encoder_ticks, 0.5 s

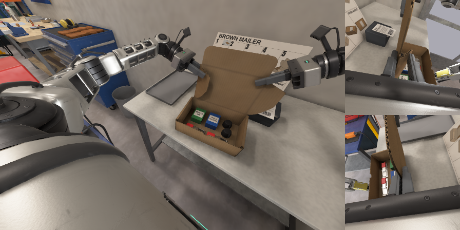R joints 82 18 -65 54 -60 79 -61, 559 10 1070, -13 81 -57, 99 11 -6, 3. L joints 68 54 -63 73 143 -73 106, 526 201 1056, 8 -94 -34, -99 -10 6, 23. Torso joints 414. Base. Head 36 48. Camera 104 46 1285, 54 39 -74, 59 -81 0
2975,2247,1306,2663,1365,2944,1349,3,2827,2666,1333,2881,3671,1214,3249,23,414,0,0,2048,2458,2594

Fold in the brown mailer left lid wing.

2974,2250,1305,2674,1363,2937,1355,0,2830,2660,1333,2871,3668,1215,3250,14,414,0,0,2048,2459,2593
